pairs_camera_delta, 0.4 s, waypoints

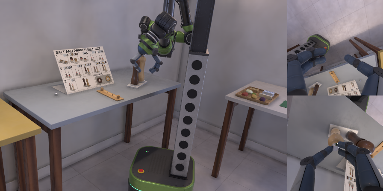R -5 -333 1923, -9 93 34, -9 34 -94, 12, tips 0 -15 145, 12 14 146, -12 14 146. L 9 -104 1130, -9 93 35, -94 3 -33, 42, tips 0 30 129, 12 -29 131, -12 -29 131. Base. Camera 605, 9 -93 -35

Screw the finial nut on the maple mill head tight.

R: position x=+0 y=-2 z=+0 rotation rx=+4.2 ry=-44.4 rz=-16.7 thumb thumb_x=+0 thumb_y=+0 thumb_z=+0 index index_x=+0 index_y=+0 index_z=+1 middle middle_x=+0 middle_y=-1 middle_z=+1 | L: position x=+1 y=+0 z=+0 rotation rx=-0.1 ry=+0.4 rz=+0.2 grip=+1 thumb thumb_x=+0 thumb_y=+0 thumb_z=+0 index index_x=+0 index_y=+0 index_z=+0 middle middle_x=+0 middle_y=+0 middle_z=+0 | base forward=+0 left=+0 turn_left=+0.0
